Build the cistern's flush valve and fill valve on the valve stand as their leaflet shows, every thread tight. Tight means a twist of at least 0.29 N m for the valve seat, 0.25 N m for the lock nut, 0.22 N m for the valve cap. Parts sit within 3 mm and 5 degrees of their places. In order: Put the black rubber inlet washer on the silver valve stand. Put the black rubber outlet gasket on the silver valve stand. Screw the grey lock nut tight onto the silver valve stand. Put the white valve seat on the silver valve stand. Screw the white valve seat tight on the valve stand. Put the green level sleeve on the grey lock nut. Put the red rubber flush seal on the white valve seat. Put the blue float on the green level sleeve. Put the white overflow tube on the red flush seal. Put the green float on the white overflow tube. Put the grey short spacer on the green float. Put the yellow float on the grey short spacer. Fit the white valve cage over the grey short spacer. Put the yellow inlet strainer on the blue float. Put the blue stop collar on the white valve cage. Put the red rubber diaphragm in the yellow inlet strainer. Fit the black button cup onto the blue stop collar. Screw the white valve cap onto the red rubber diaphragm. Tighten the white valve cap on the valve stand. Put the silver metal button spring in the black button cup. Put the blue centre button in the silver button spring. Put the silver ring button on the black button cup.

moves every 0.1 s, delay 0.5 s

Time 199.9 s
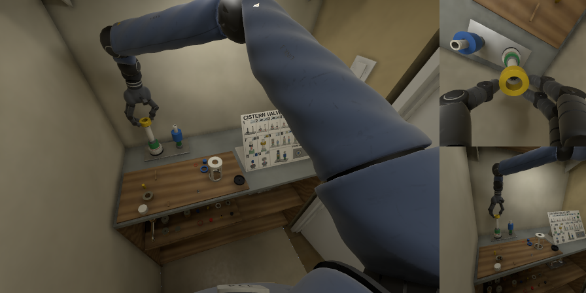C544 R409623420489599507422495438044t500466676i515536678m485529677e517513369

R499504498
R500503498
hold
hold
hold
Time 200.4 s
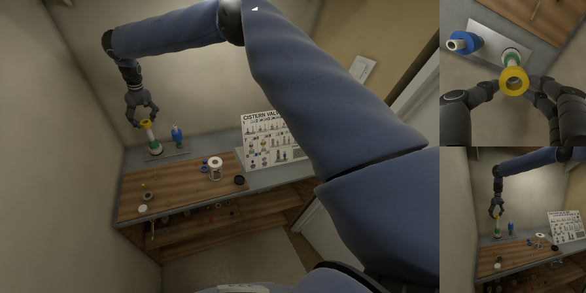C544 R409625421489599507422495438044t500466676i515536678m485529677e517515369

R499507498
R499517498
R499525498e494515502
R499528498e494519503
R499529498e494522504
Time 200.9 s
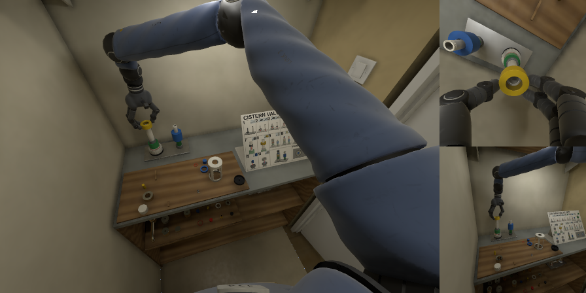C544 R409627420489599507422495438044t500466676i515536678m485529677e517516370

R500529499e494523504
R499524500e495517502
R499518499e496516502
R499508499e497510501
hold
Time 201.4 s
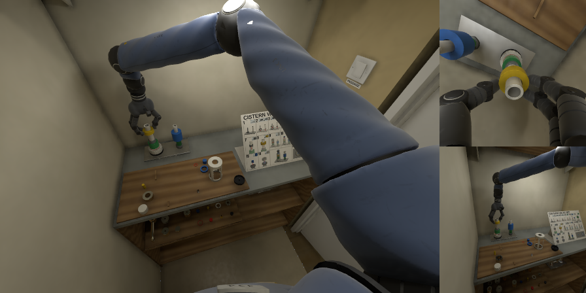C544 R409638420489599507421495438044t500466676i515536678m485529677e516521371

hold
hold
Rt500504499i500495499m500498499
Rt500501500i500499500m500499500
Rt500499500i500502500m500502500
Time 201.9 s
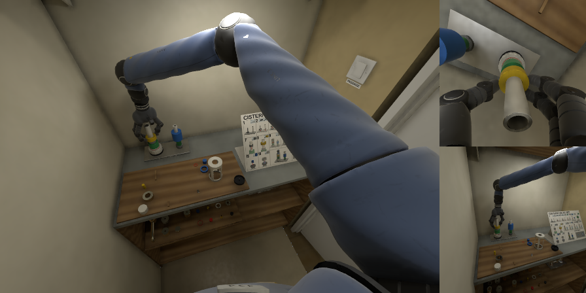C544 R409648420489599507422495438044t500466676i515536678m485529677e515528372

Rt500498500i500503500m500503500
Rt500496500i500504500m500505500
Rt500492500i500507500m500511500
Rt500485500i500514500m500518501
Ri500510500
hold
Rm500504500
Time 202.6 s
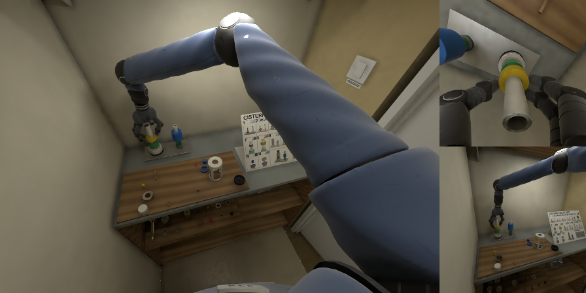C544 R409648420489599507422495438048t500464676i515538678m485531677e515528372

hold
hold
R502494497
R505486495501500500500
R511480491502500501500
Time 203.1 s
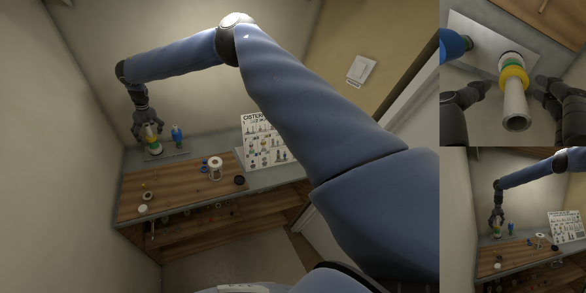C544 R409648420489599507422495438079t500449676i515550678m485550678e515528372

R520478486502500502500
R531480480502500503500
R538485474502500503500
R543488470503501503500e555487506
R544490468503501503500e555486503
R545491468502500503500e555491502
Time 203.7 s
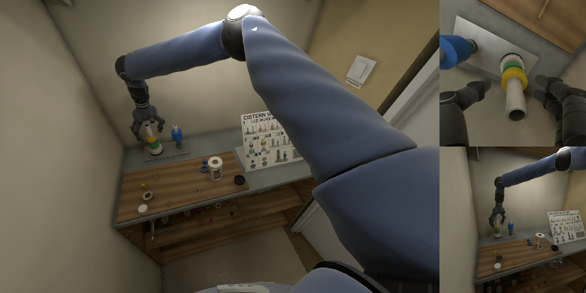C544 R413643418488599509422496438079t500448676i515550678m485550678e519524373

R546491469502500502500e554493500
R547494471502500502500e555498499
R548498475502500503500e556500497
R550503477503500503500e556502495
R551505477503500502500e556506494
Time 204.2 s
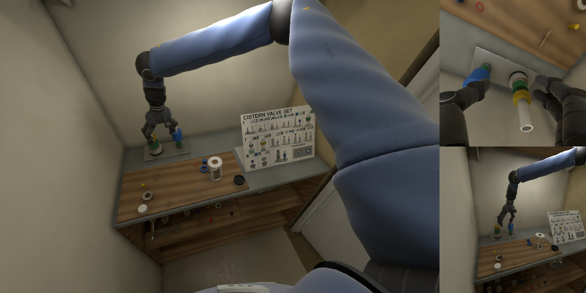C544 R433636404482597515421495439079t500448676i515550678m485550678e547515376

R549505477502500502500e556508492
R549504479502500503500e557507488
R549505479503500503500
R549507479503500502500
R543509480502500502500
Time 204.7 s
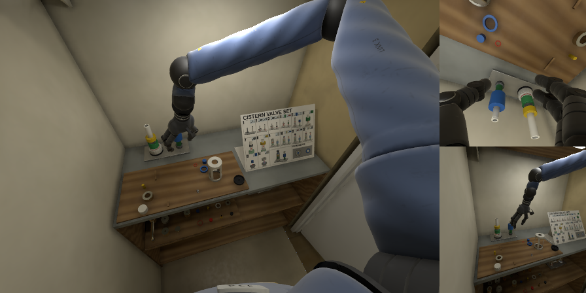C544 R459635390476595521421494438079t500448676i515550678m485550678e577513374

R537511483502500502500e545515485
R527510487
R516507492501500501500
R507505495
hold
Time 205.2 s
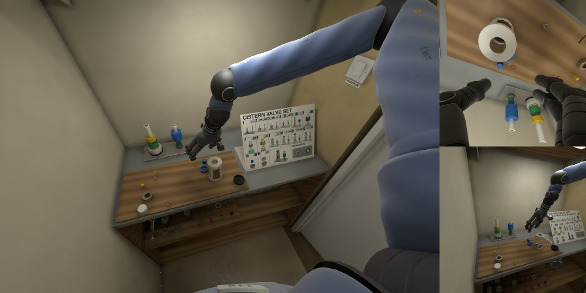C544 R485638380471592527422493438079t500448676i515550678m485550678e606517368

hold
hold
Re504506499
Re507516500
Re510524500
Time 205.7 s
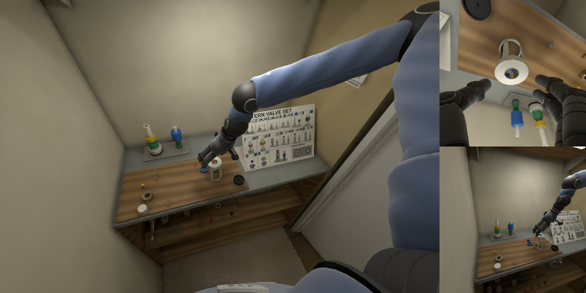C544 R496643375469591529422492438079t500448676i515550678m485550678e621523363

Re510527500
Re509527500
Re510525499
hold
hold
hold
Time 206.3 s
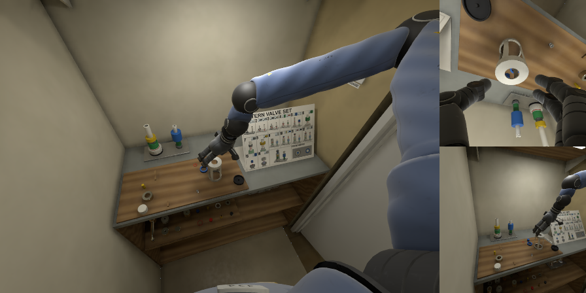C544 R496643375469591528422493438079t500448676i515550678m485550678e623527363

hold
hold
R500506498
R501513498
R501516498
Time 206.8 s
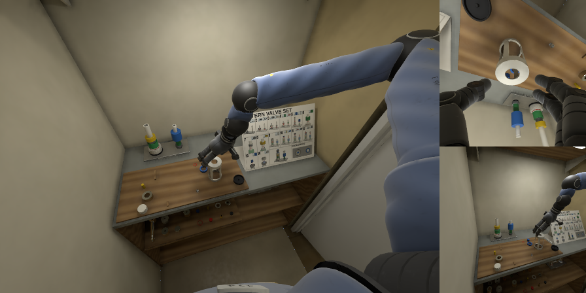C544 R496642375469591528422493438079t500448676i515550678m485550678e625535363

R501513499501501499500
R500507499
R499501498500500500500
hold
hold
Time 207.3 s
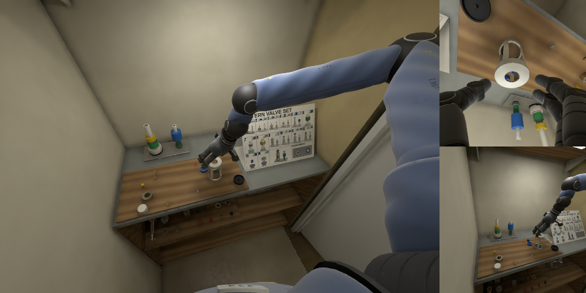C544 R496645375469591528422493438079t500448676i515550678m485550678e625537364

R499499499t500504500i500496500m500496500
Rt500512500i500488500m500488500
R499499499t500512500i500488500m500488500
Rt500511500i500488500m500489500
Rt500502499i500498499m500500499
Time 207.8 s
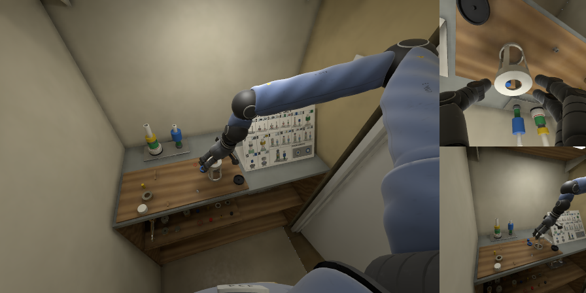C544 R496649375469591529421493439079t500448676i515550678m485550678e625540364

Rt500507498i500494498m500498499
Rt500512497i500490497m500495498
Ri500489498m500494499
Rt500514498i500486498m500492499
Ri500485498
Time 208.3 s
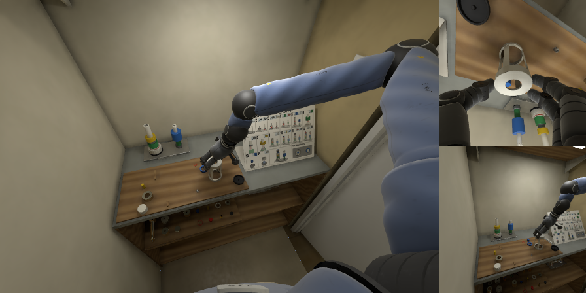C544 R496649375469591529421493439060t500458677i515543679m485538678e625540364

R499497499
R495489501500499500500
R490480503500498500500
R481474507500497500500
R471471512500496500500
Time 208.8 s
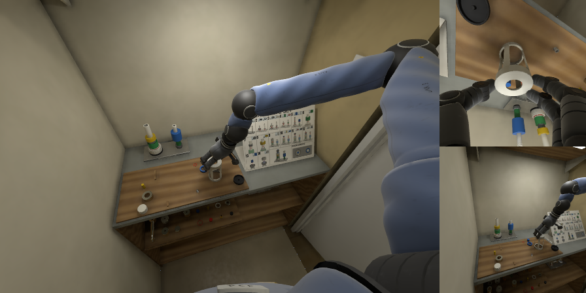C544 R496649375469591529421493439058t500459676i515543678m485537677e625540364

R463471517500496499500e473482511
R458470520500495499500e468482512
R456469520500495500500e469482510
R457470519501494500500e469485509
R457469519501494500500e469485508
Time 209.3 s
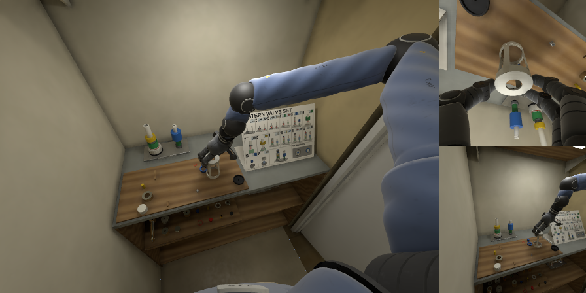C544 R492642377468591528423493436058t500459676i515543678m485537677e622536365

R457469519500494500500e469485507
R457469519500495501500
R457468519501495501500
R457472519501495500500
R455475519501494500500e463490505
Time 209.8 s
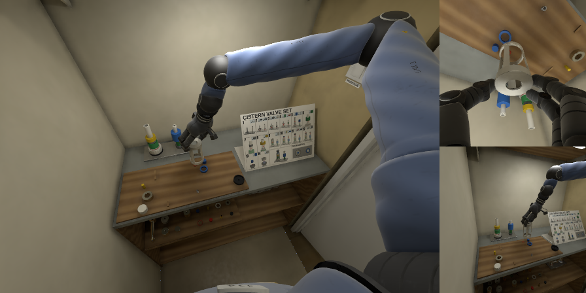C544 R471628387467591525429493430058t500459676i515543678m485537677e605526371

R455476520501494501500e463489503
R456476521501495501500
R456477521501495500500
R455479521501495500500
R455481520501495501500
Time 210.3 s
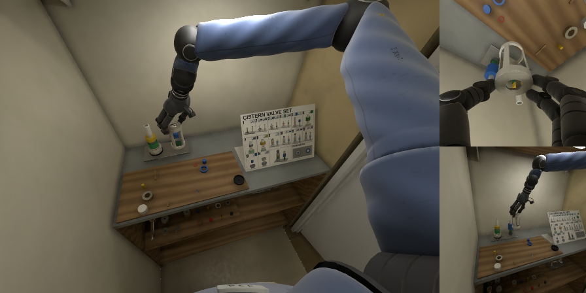C544 R449612398464591521437493423058t500459676i515543678m485536677e586518374

R459484519501495501500
R467491516501496501500e466499499
R476499511501497500500
R485505506
R492508503
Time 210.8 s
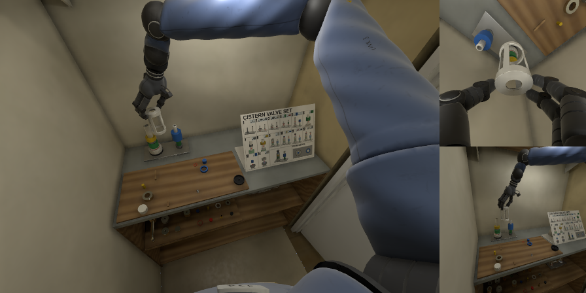C544 R425600410462591517446493416058t500459676i515543678m485536677e564513375

R498513501
R499519500500500501500
R499527499
R498532499
R499529498e498516504
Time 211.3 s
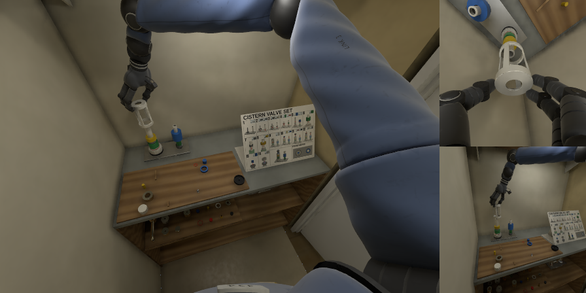C544 R410598418461591515452493413058t500459676i515543678m485536677e548512375

R500520498e499511503
R501509499
hold
hold
hold
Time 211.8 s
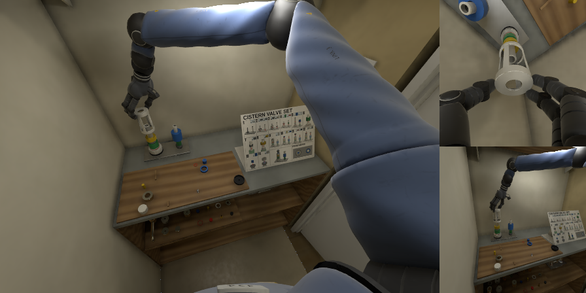C544 R409610419461591515451493413058t500459676i515543678m485536677e547520377

hold
R498500499501500501500
R499502500501500502500
R500504500501500502500
R500504499
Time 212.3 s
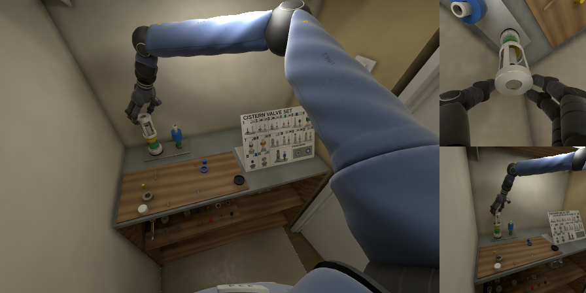C544 R409616419460591515451493413058t500459676i515543678m485536677e548523378

R499504498
R499504497
R499504497
R499505498
R499505499
R499504499
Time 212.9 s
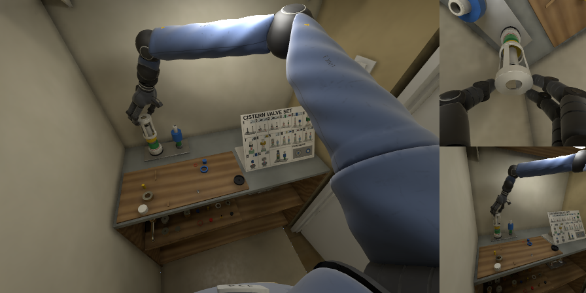C544 R409618420458589516452493413058t500459676i515543678m485536677e549525378

R499504499
R500504499
R500504499
R500504498
R499504498
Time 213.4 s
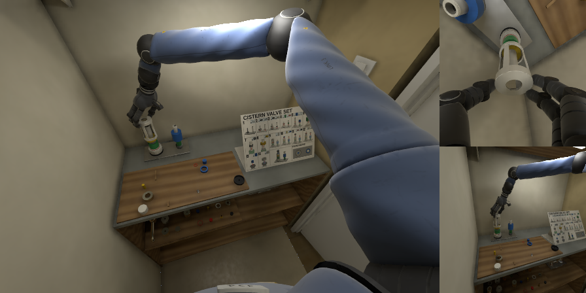C544 R409621419458589516452493413058t500459676i515543678m485536677e549527379

R499504498
R499504498
R500504498
R500504499
R499505499
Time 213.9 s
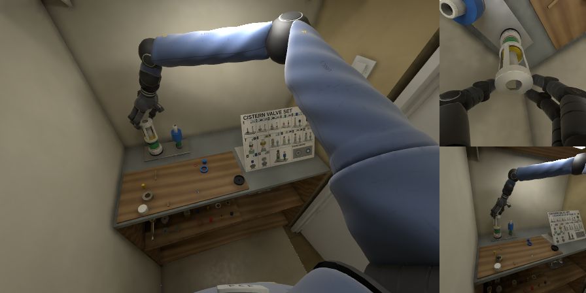C544 R409624419458589516452493413058t500459676i515543678m485536677e549528379

R499503499
hold
hold
hold
R499499499
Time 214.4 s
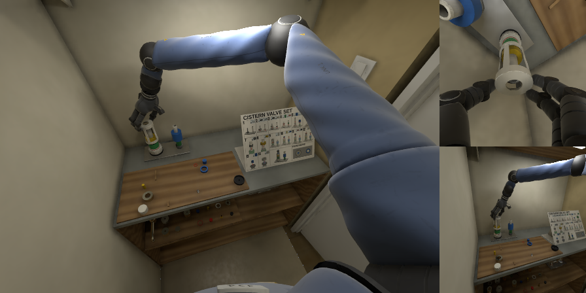C544 R409627419458589516452493413058t500459676i515543678m485536677e549530379

R498501499499500499500
R498503499
R498503499
R499502499
R499502499
R499503498
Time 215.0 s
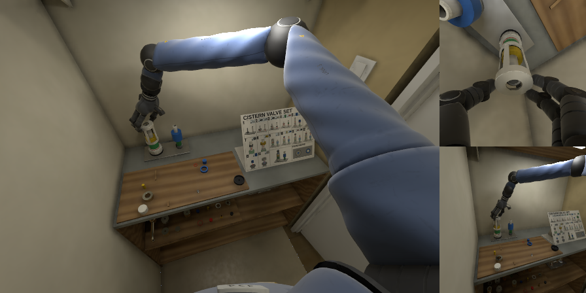C544 R409628419458590516452493413058t500459676i515543678m485536677e549531380

R499504498
R499502499
hold
hold
R499505498
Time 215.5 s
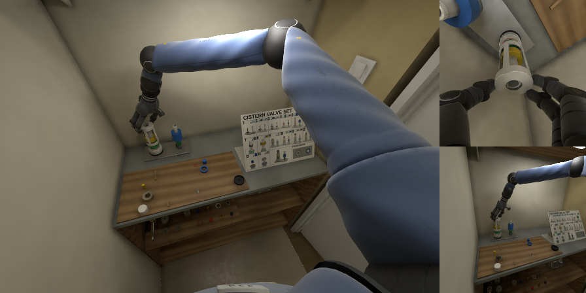C544 R409630419459590515452492413058t500459676i515542678m485536677e548532380

R499512498
R499516498e496510501
R498515499
R498508499
hold
R499499498500500500500
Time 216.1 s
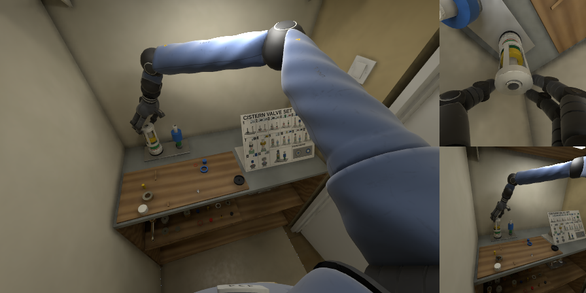C544 R409632419459590515452492413058t500459676i515542678m485536677e548533380

hold
hold
hold
R499500499
R499502499
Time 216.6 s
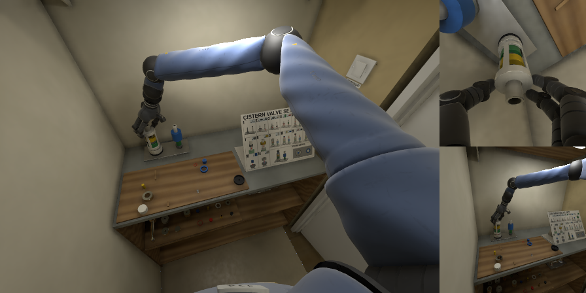C544 R409638419459590515452492413058t500459676i515542678m485536677e547536380

R499504499
R499504499
R499503499
R499503499
R499504499
R499499499
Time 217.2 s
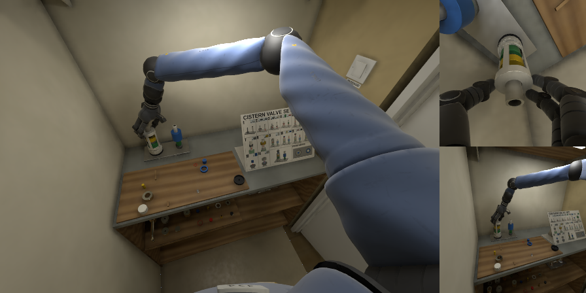C544 R409639419459590515452492413058t500459676i515542678m485536677e547537380

hold
R498499498
hold
hold
hold
